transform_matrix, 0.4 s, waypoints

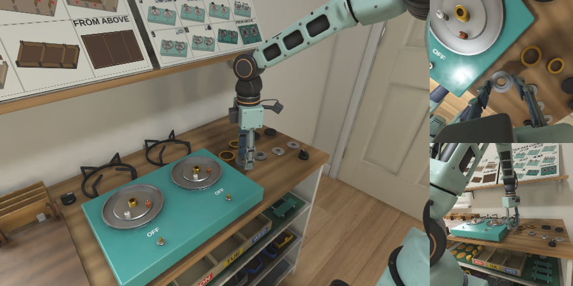R 518 -33 851, 0 0 -100, 87 -50 0, 59. Base. Camera 101 426 1291, 66 -53 -53, -64 -77 -2
matrix: 0.501 0.865 -0.002 0.518 0.865 -0.501 0.001 -0.033 0.000 -0.003 -1.000 0.851; gripper: 0.059
base: 0.000 0.000 0.000

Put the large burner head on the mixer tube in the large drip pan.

matrix: 0.791 0.611 -0.004 0.538 0.611 -0.791 -0.003 0.095 -0.005 0.000 -1.000 0.908; gripper: 0.049
